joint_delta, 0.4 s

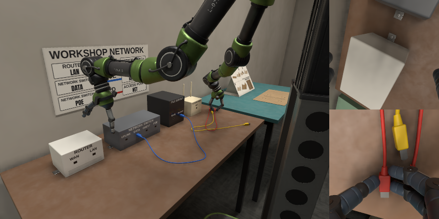R joints 51 19 47 -34 -82 -56, 318 -600 16, 6 -2 -100, 96 27 6, 10, tips 0 -14 144, 12 14 146, -12 14 146. L joints 0 27 64 0 -111 0, 640 222 175, 34 0 -94, -94 0 -34, 126, tips 0 75 145, 12 -74 147, -12 -74 147. Torso joints 816. Base. Camera 52 784 514, 41 -84 -35, -90 -44 0

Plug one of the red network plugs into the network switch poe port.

R502483540503482485490t500505498i500493497m500494498 L500499502500499500500 B500500500
